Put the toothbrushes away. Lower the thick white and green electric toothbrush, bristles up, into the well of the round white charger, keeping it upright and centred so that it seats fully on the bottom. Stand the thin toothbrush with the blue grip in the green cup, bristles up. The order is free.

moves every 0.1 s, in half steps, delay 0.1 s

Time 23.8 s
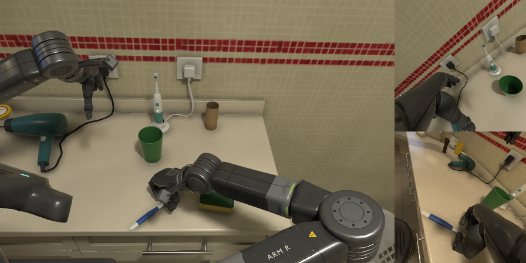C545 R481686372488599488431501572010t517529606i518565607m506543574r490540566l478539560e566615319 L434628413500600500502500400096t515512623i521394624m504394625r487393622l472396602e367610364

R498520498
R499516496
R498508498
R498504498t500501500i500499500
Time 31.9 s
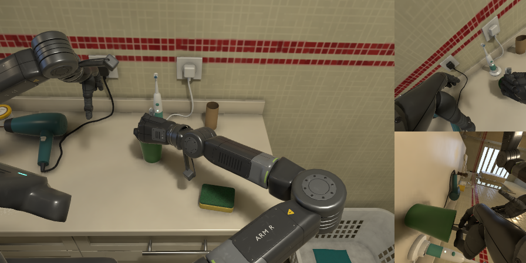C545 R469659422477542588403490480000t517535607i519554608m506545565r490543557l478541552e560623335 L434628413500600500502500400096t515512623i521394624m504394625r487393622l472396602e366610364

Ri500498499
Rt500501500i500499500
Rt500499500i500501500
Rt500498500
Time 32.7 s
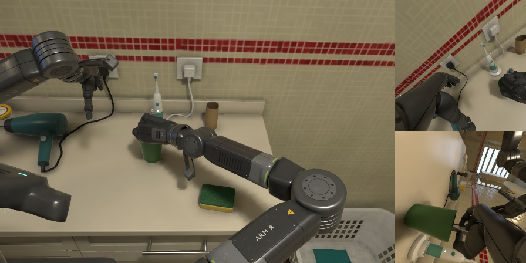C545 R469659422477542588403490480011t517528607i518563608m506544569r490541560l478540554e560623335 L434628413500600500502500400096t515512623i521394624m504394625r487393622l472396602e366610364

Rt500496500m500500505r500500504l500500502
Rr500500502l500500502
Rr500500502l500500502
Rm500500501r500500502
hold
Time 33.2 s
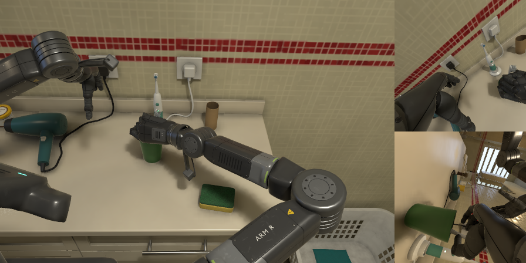C545 R469659422477542588403490480018t517524607i517569608m506544574r490542565l478540558e560623335 L434628413500600500502500400096t515512623i521394624m504394625r487393622l472396602e366610364

R500494490r500499501l501500501
R502490481r500499501
R505484464
R509474453t500498500i500503500l500499501
R511458445t498492500i499508499
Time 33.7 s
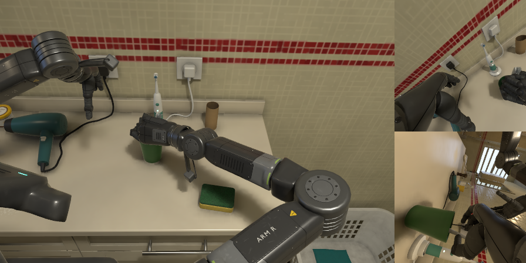C545 R470657418477542588403490480018t517524607i517569608m506544574r490541566l479540559e562618330 L434628413500600500502500400096t515512623i521394624m504394625r487393622l472396602e366610364

R512444442t499498500i499502500
R510434441t499495500i499505499e517466443
R507432447i500503500e516478448
R506446458t499491507i499509507e512488459
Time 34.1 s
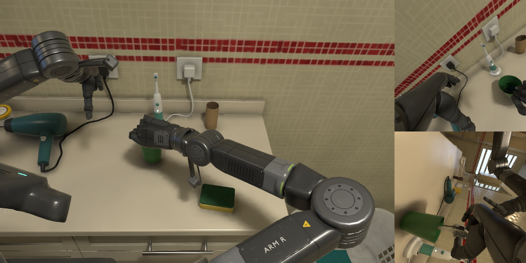C545 R472647407477542588403490479027t516518607i516576608m506544574r490541566l478539559e565612319 L434628413500600500502500400096t515512623i521394624m504394625r487393622l472396602e366610364

R503464473t499489513i499512516e507496474
R499482486t499486515i499512515e504500489
Rt501484510i500515508e502500498
Rt501483503i501515501
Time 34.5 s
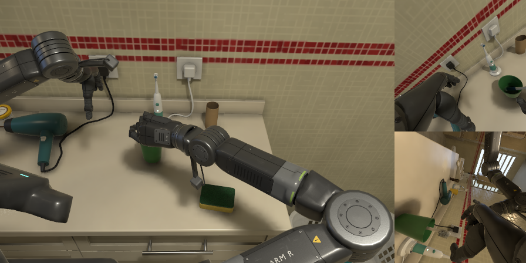C545 R473640402477542588403490480050t515503622i515592624m506544574r490541566l478539559e566611316 L434628413500600500502500400096t515512623i521394624m504394625r487393622l472396602e367610364

Ri501511499
Rt499494499i500505499
Rt499497500
hold
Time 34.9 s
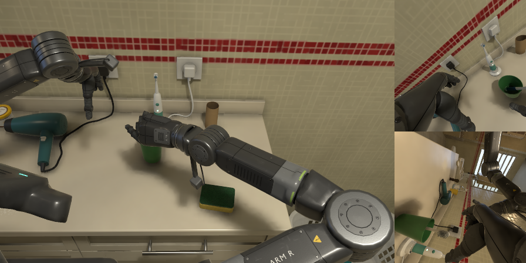C545 R473641402477542588403490480071t515489623i515606624m506544574r490541566l478539559e566611316 L434628413500600500502500400096t515512623i521394624m504394625r487393622l472396602e367610364

hold
R500492492
R503486483
R509474465
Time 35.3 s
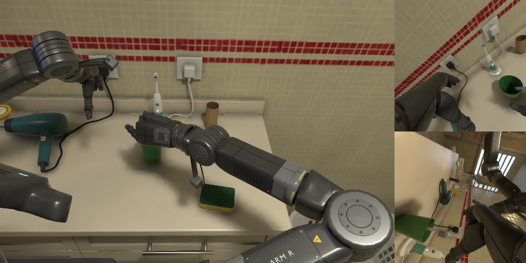C545 R473640402477542588403490480072t515488623i515606624m506544574r490541566l478539559e567612315 L434628413500600500502500400096t515512623i521394624m504394625r487393622l472396602e367610364

R516462448
R519452437
R517452437
R514462450
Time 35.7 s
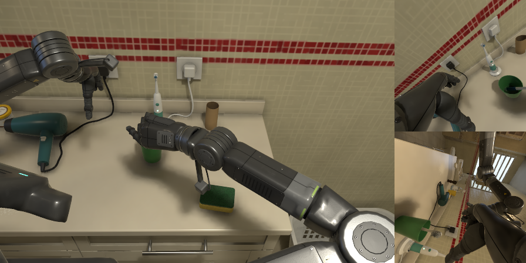C545 R477633392477542588403490480072t515488623i515606624m506544574r490541566l478539559e571617305 L434628413500600500502500400096t515512623i521394624m504394625r487393622l472396602e367610364

R507474466
R502486481
hold
hold
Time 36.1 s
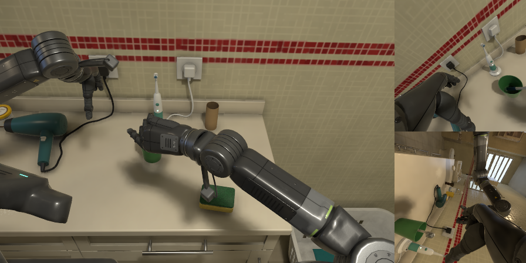C545 R479628386477542588403490480072t515488623i515606624m506544574r490541566l478539559e572621302 L434628413500600500502500400096t515512623i521394624m504394625r487393622l472396602e367610364

hold
hold
hold
hold
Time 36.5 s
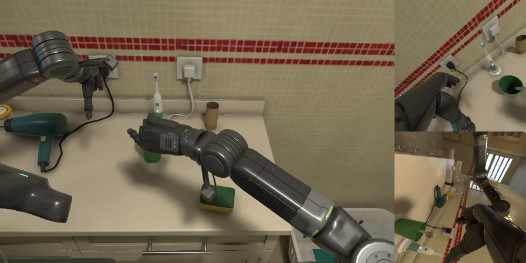C545 R479628386477542588403490480072t515488623i515606624m506544574r490541566l478539559e572621302 L434628413500600500502500400096t515512623i521394624m504394625r487393622l472396602e367610364

hold
hold
hold
hold
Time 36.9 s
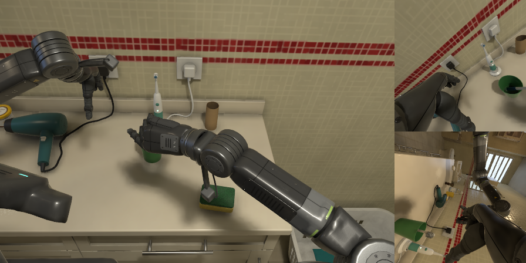C545 R479628386477542588403490480072t515488623i515606624m506544574r490541566l478539559e572621302 L434628413500600500502500400096t515512623i521394624m504394625r487393622l472396602e367610364

done
